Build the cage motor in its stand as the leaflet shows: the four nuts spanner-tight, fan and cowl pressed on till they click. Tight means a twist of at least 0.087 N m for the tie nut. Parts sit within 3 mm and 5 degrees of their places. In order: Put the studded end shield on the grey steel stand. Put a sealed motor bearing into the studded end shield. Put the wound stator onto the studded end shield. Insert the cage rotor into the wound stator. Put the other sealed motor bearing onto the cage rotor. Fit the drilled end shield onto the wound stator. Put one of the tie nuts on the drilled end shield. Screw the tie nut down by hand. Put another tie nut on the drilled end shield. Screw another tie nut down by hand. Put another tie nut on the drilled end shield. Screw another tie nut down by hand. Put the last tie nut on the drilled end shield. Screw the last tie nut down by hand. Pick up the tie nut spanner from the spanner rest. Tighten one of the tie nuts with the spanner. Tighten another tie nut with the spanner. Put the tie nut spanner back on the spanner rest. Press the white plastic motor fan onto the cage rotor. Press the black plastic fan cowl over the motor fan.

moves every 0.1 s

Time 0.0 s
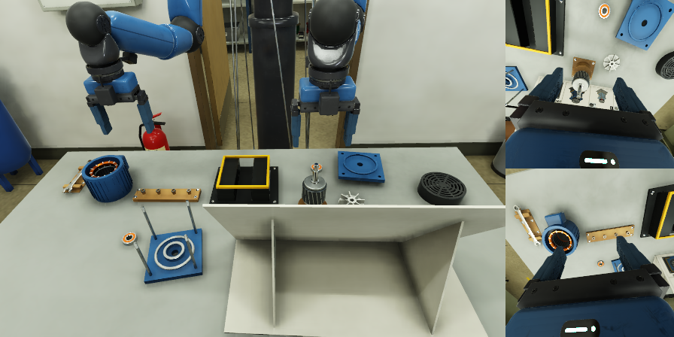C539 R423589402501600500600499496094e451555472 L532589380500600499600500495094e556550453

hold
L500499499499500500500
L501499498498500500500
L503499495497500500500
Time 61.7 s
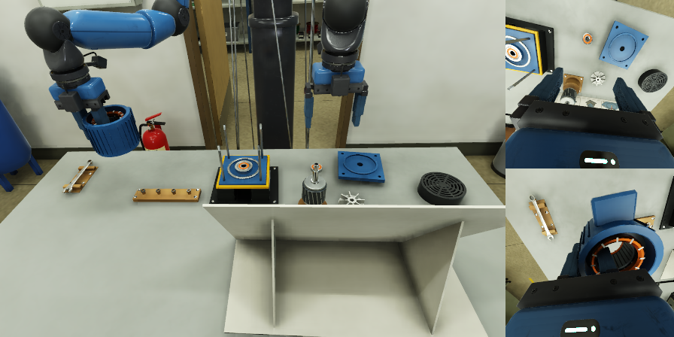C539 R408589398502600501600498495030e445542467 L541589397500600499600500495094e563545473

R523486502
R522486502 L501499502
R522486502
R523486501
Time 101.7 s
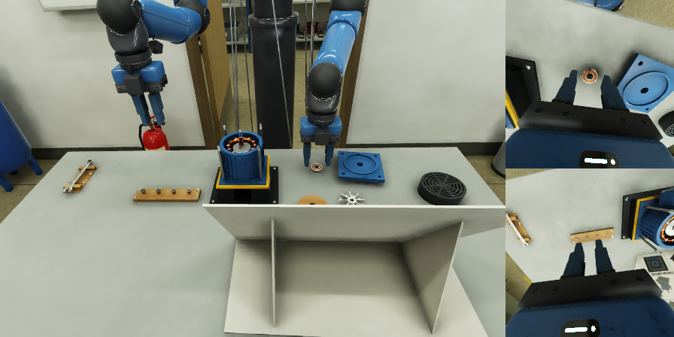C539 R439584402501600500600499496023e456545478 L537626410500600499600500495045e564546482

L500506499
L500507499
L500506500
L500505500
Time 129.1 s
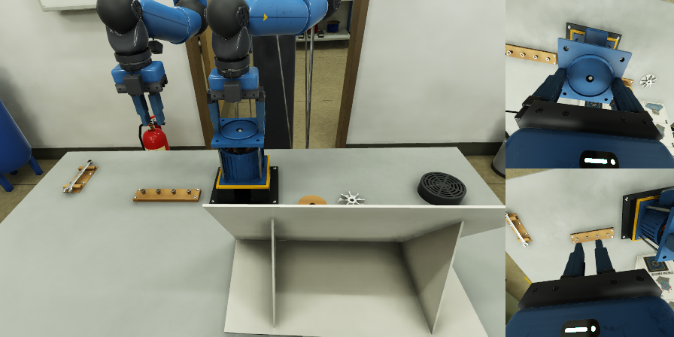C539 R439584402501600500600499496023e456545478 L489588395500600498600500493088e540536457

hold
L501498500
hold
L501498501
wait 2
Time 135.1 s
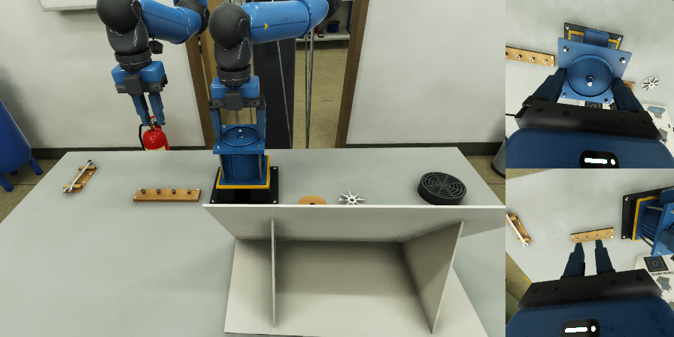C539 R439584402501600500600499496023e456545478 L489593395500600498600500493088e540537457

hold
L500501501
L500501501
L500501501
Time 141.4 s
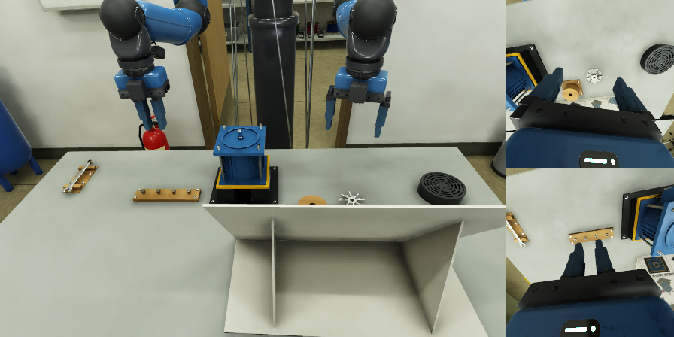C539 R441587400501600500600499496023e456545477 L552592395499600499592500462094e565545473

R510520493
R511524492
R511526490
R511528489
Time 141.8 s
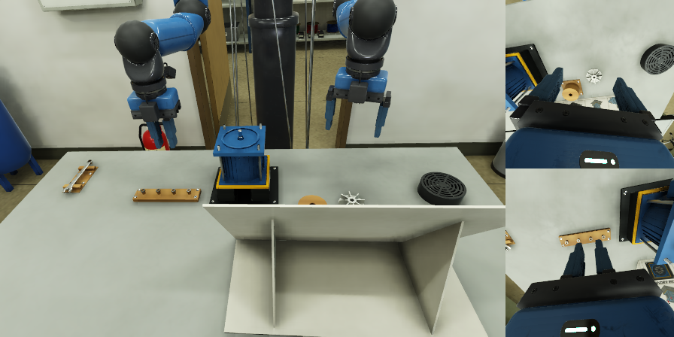C539 R445598396501600500600499496023e457545476 L552592395499600499592500462094e565545473

R511528489
R511527488
R510526489
R509524490
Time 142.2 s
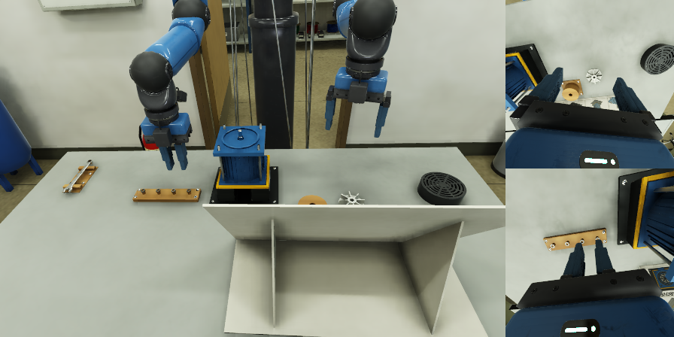C539 R450611391500600500600500496023e457544471 L552592395499600499592500462094e565545473

R508521491
R507517493 L500500500
R506511496
R504506498
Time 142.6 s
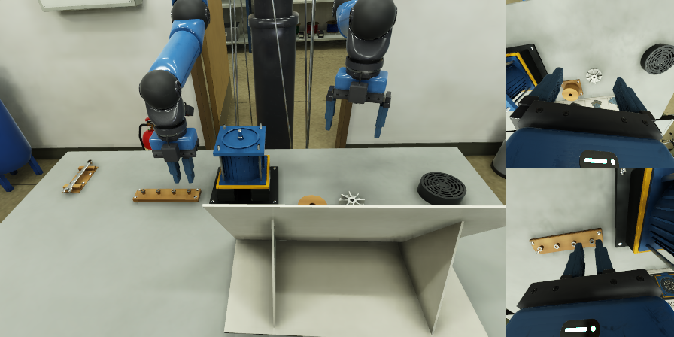C539 R453618389501600500600499496023e458543467 L552592395499600499592500462094e565545473

R502502499
hold
hold
hold
R500501500
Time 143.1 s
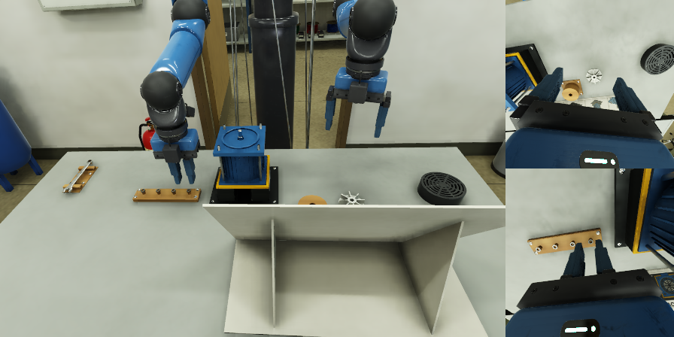C539 R453618388501600500600499496023e458543467 L552592395499600499592500462094e565545473

R500502499
R500504499500501500500
R500506500
R500508500
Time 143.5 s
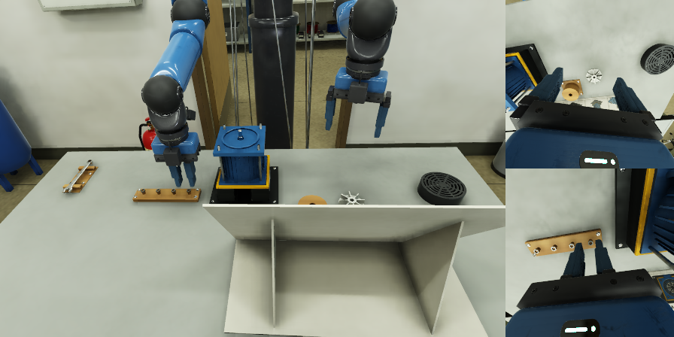C539 R453620388501600500600499495023e458542466 L552592395499600499592500462094e565545473

R500510500500501500500
R500511500
R500511500500501500500
R501509500
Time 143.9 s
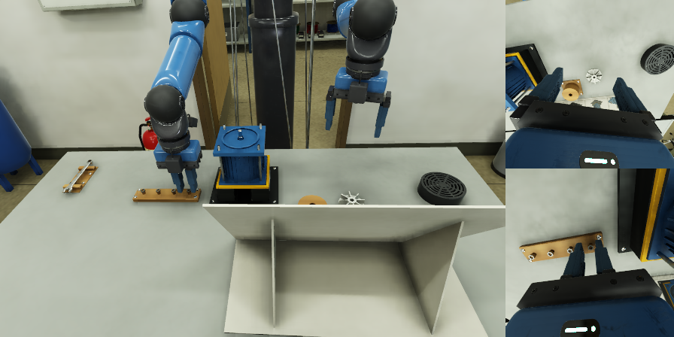C539 R453625388501600500600499494023e458542464 L552592395499600499592500462094e565545473

R501507499
R501505499
R500503499
R500501500
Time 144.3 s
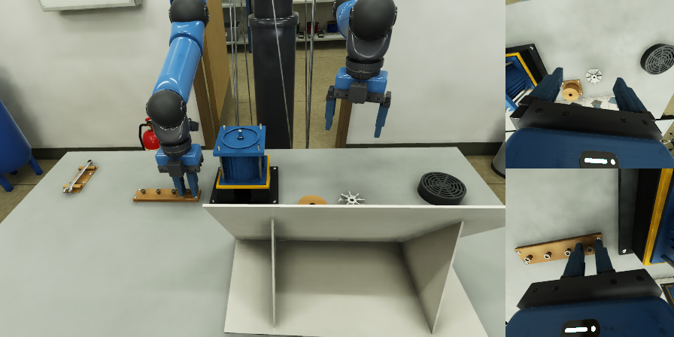C539 R454627388501600500600499494023e458541462 L552592395499600499592500462094e565545473

hold
hold
R500500500500500500497
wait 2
R500499500500500500497
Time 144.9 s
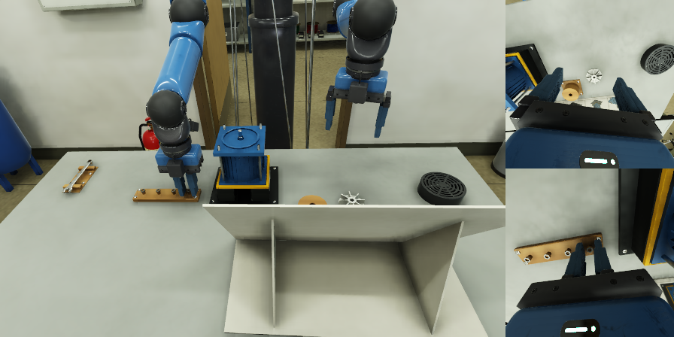C539 R454627388501600500600499494020e458541462 L552592395499600499592500462094e565545473

hold
R500500501500500500497
hold
R500500500500500500497
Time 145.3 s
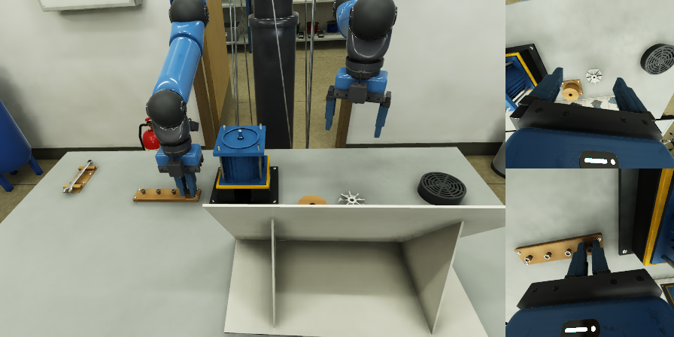C539 R454627388501600500600499494014e458541463 L552592395499600499592500462094e565545473

hold
R500500500500500500497
hold
hold
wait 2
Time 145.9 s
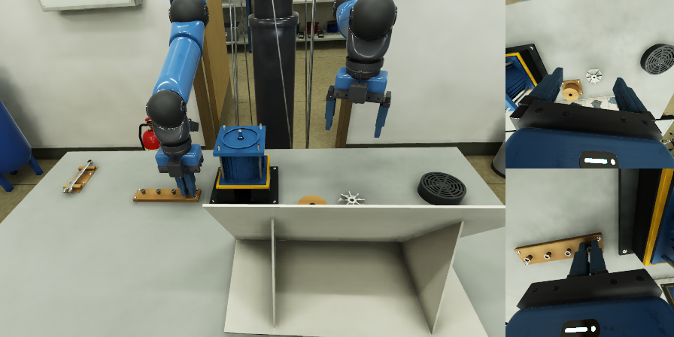C539 R454627388501600500600499494009e458541462 L552592395499600499592500462094e565545473

R500497500
R500493500
R500489501
R500484501
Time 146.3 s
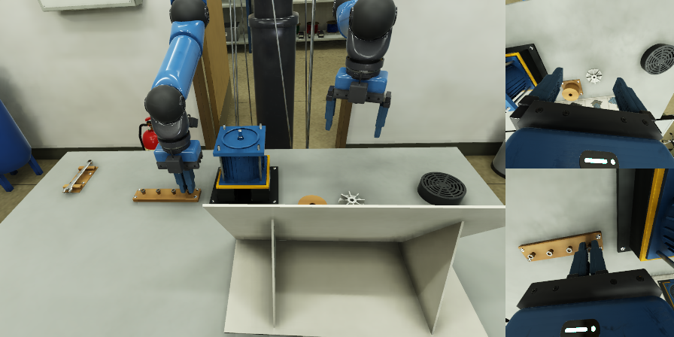C539 R454625388501600500600499494009e458542464 L552592395499600499592500462094e565545473

R501479501
R501476500
R501477500500499500500
R501478499500496500500
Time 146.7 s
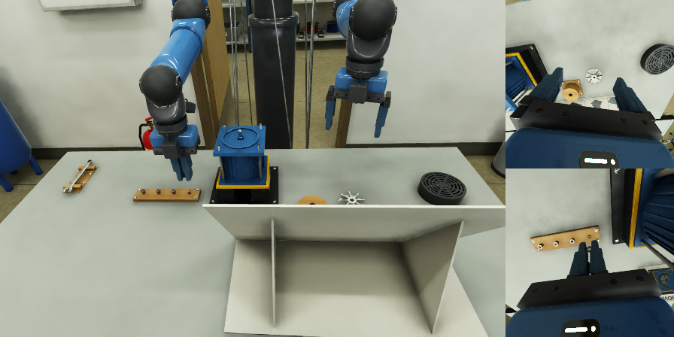C539 R454615388501600500600499494009e458543467 L552592395499600499592500462094e565545473

R501482499501490500500
R501486500501485500500
R500488500500482500500
R500488500500482500500
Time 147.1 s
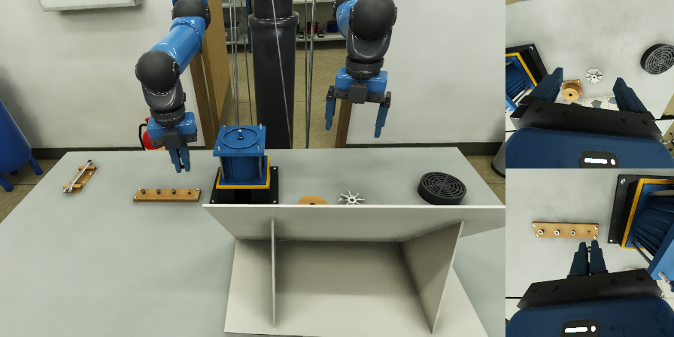C539 R454608388501600500599499515009e458543467 L552592395499600499592500462094e565545473

R500488500500482500500
R500488499500482500500
R500489500500482500500
R501488500500482500500
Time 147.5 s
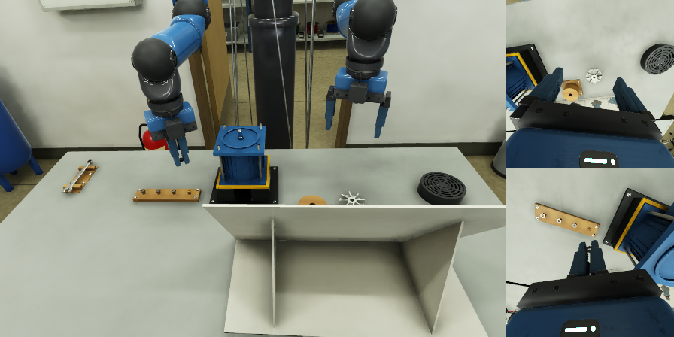C539 R454603387501600500591499542009e458543467 L552592395499600499592500462094e565545473

R501489500500483500500
R501489500500483500500
R501490501500482500500
R501490501501482500500
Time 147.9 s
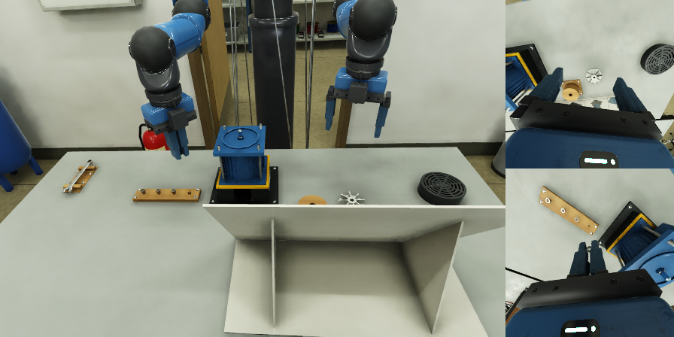C539 R455597388501600500574499568009e458543467 L552592395499600499592500462094e565545473

R501489500501482500500
R501487499500482500500
R501487499500483500500
R501487499500483500500
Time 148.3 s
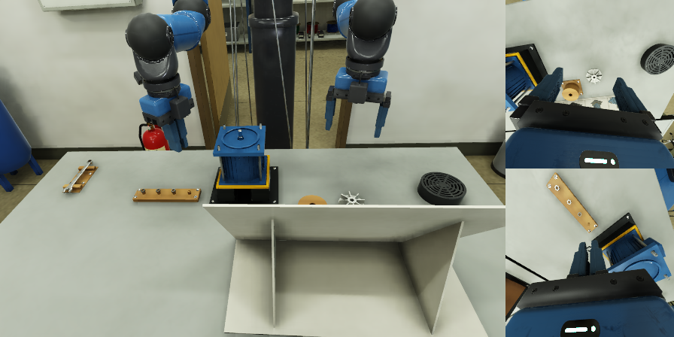C539 R455592387500600501553499585009e458543467 L552592395499600499592500462094e565545473

R501488499500482500500
R501489499500482500500
R502491499500483500500
R504493500500483500500
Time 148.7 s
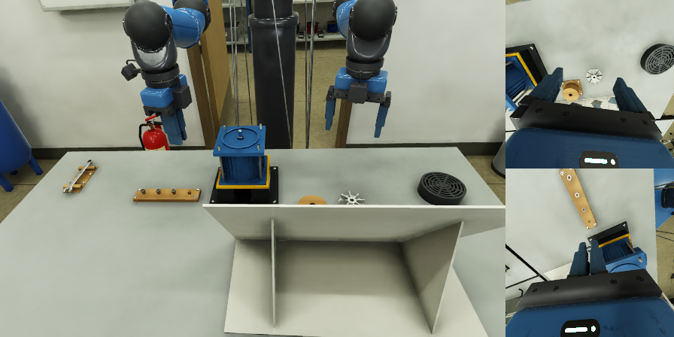C539 R456587387500600501528499596009e458542466 L552592395499600499592500462094e565545473

R507496500500482500500
R509498500500482500500
R509499500500482500500
R509500499500482500500
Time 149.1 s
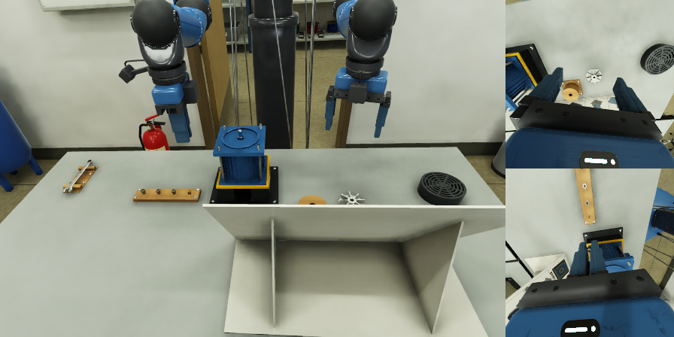C539 R460587387500600501500499600009e459542465 L552592395499600499592500462094e565545473

R509500499500482500500
R508499500500482500500
R509499500500483500500
R510499499500483499500
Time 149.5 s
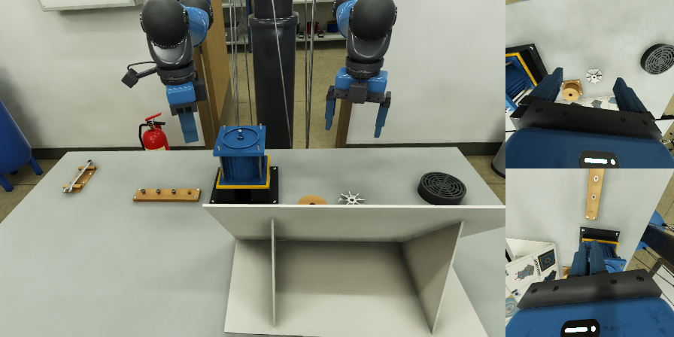C539 R463586386499600501476499597009e460542465 L552592395499600499592500462094e565545473

R510499499500482499500
R509499499500482500500
R509499499500482500500
R509500499500483500500
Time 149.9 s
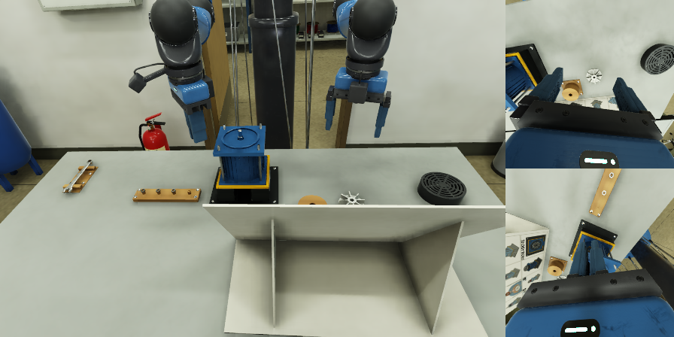C539 R468586386500600501447499585009e462542464 L552592395499600499592500462094e565545473

R509500500500483500500
R510499500500482500500
R510499500500482500500
R510499499500482500500
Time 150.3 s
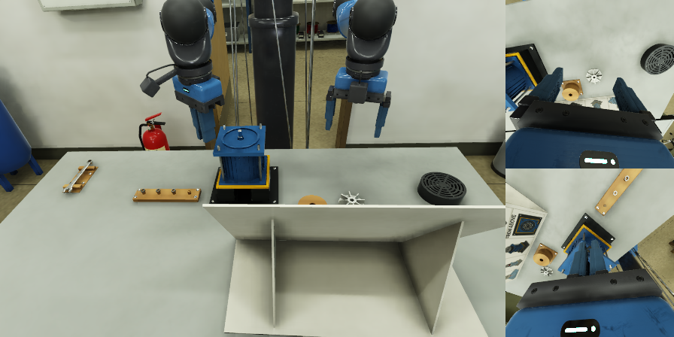C539 R471586386499600501428499570009e463542464 L552592395499600499592500462094e565545473

R511499499499482500500
R511499499500482500500
R510499499500483500500
R508500498500483499500
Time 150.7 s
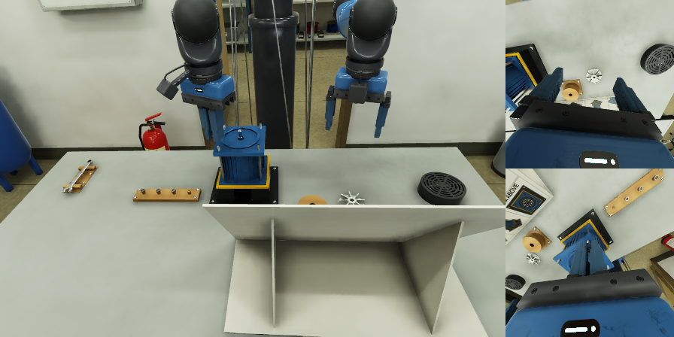C539 R477586385499600500411499545009e464541463 L552592395499600499592500462094e565545473

R505504500500483499500
R502507501500483500500
R500508501500486500500
R500507500500489500500
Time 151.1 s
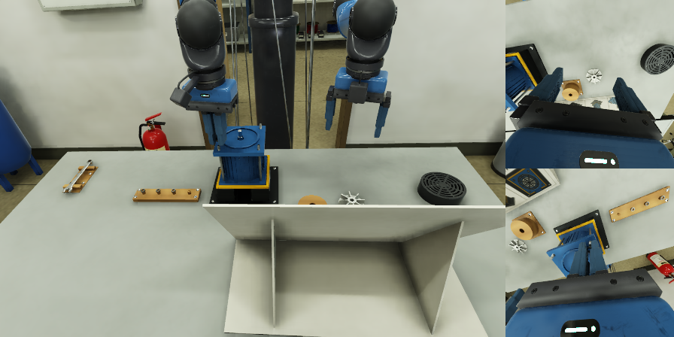C539 R478588385499600500403499525009e465541463 L552592395499600499592500462094e565545473

R500505500500492500500
R500503500500495500500
hold
hold
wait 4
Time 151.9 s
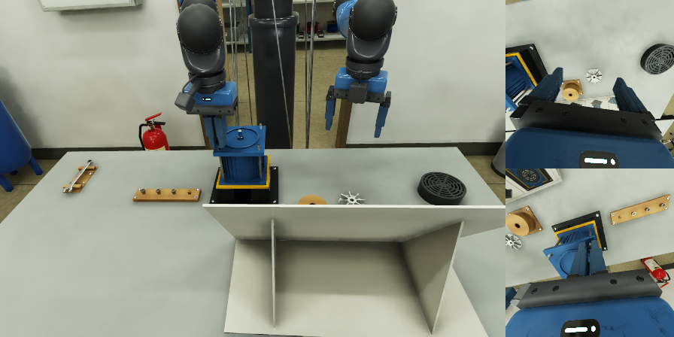C539 R478590385499600500401499516009e465541463 L552592395499600499592500462094e565545473

R500500500
R499501500
R499502500
hold
R500501501
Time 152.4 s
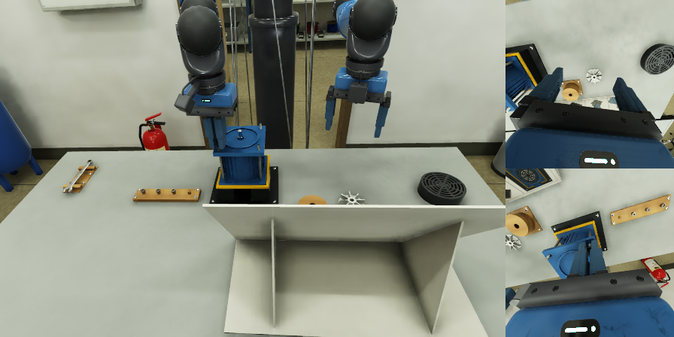C539 R477591385499600500401499516009e464541463 L552592395499600499592500462094e565545473

hold
R500500500
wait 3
R500500500
hold
R500501500
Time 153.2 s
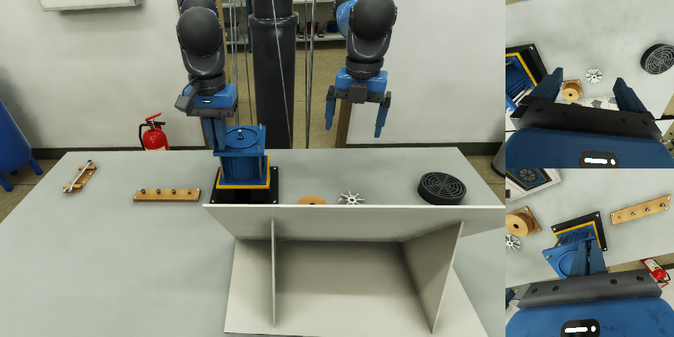C539 R477591385499600500401499516009e464541463 L552592395499600499592500462094e565545473

R500502500
hold
R500501500
hold
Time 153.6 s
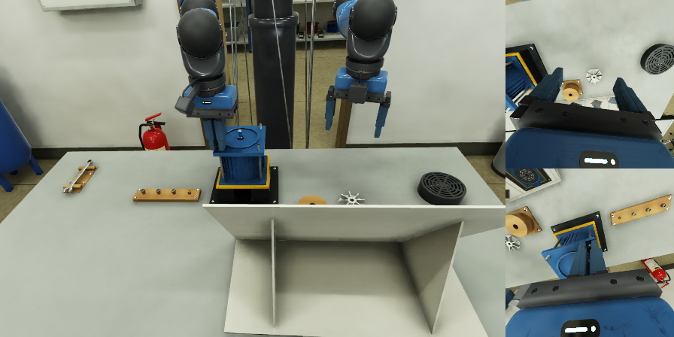C539 R477592385499600500401499516009e464541463 L552592395499600499592500462094e565545473

hold
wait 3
R500500501
R500501501
hold
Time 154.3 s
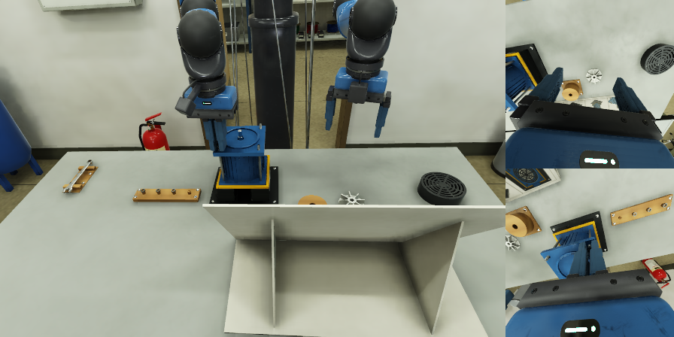C539 R477592385499600500401499516009e464541464 L552592395499600499592500462094e565545473

hold
R500500500
hold
hold
R500500500
R500501500
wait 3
R500501500500507500500
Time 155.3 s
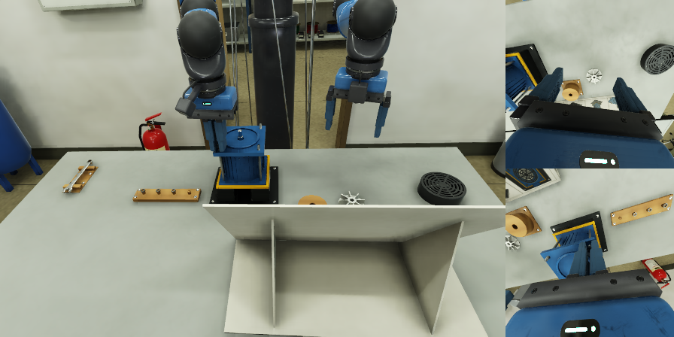C539 R477592385499600500401499516009e464541463 L552592395499600499592500462094e565545473

R500502500500516500500
R500502500500525500500
R500501500500531500500
R500501500500533500500
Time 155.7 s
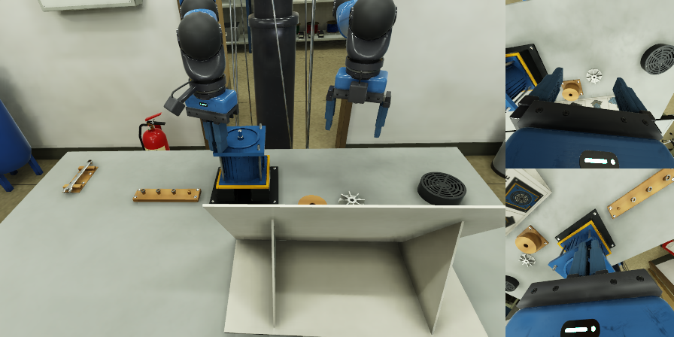C539 R477593385500600501413499550009e464541464 L552592395499600499592500462094e565545473

R500500500500532501500
R500500501500527501500
R500500501499519500500
R500500500500510500500
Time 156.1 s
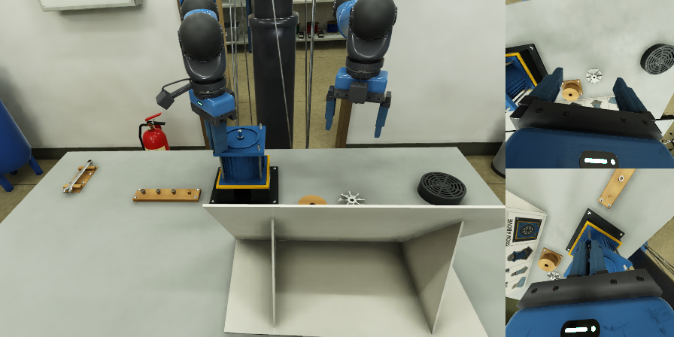C539 R477593385499600500440500580009e464542464 L552592395499600499592500462094e565545473

hold
R500499500500500500500
hold
R500500501500500500511
hold
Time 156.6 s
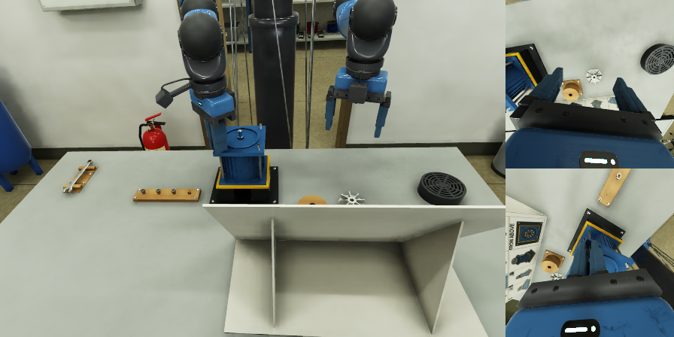C539 R477593385499600501442499581009e464542464 L552592395499600499592500462094e565545473

hold
hold
hold
hold
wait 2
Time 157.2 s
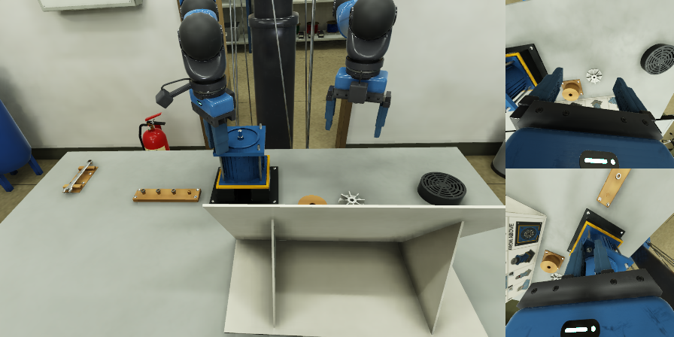C539 R477593385499600501442499581020e464542464 L552592395499600499592500462094e565545473

R501499499500499500500
R501498499
R500497500500497500500
R500496500500495500500
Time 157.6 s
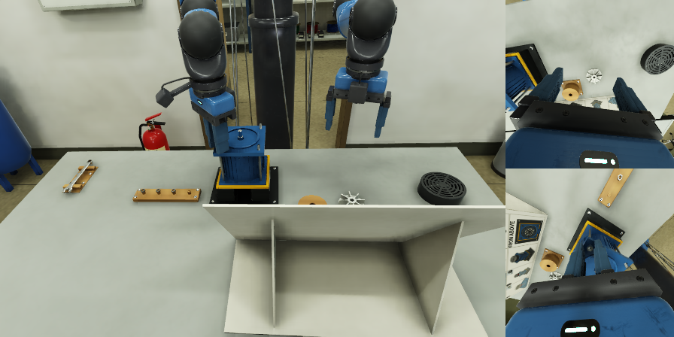C539 R477592385499600501439499579020e464541463 L552592395499600499592500462094e565545473

R500497500500492500500
R500498500500488500500
R500499500500484500500
R500499500500483500500
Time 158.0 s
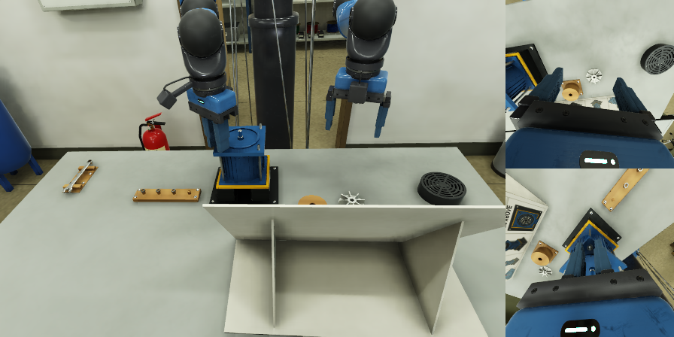C539 R477592385499600501427499568020e465541463 L552592395499600499592500462094e565545473

R500499500500483500500
R500499500500483500500
R500499500500482500500
R500500501500482500500
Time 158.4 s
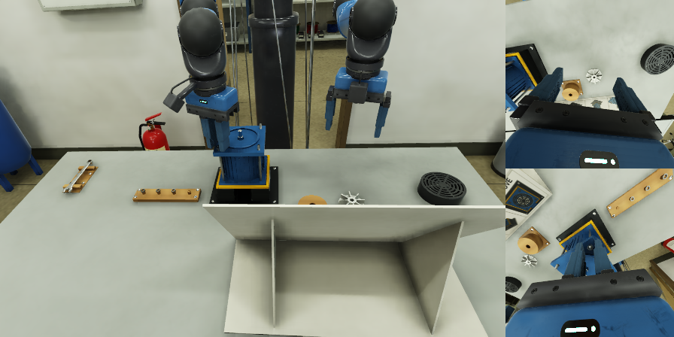C539 R477591385499600501410499543020e465541463 L552592395499600499592500462094e565545473

R500500501500483500500
R499500500500483499497
R499500500500483499497
R500500500500484500500
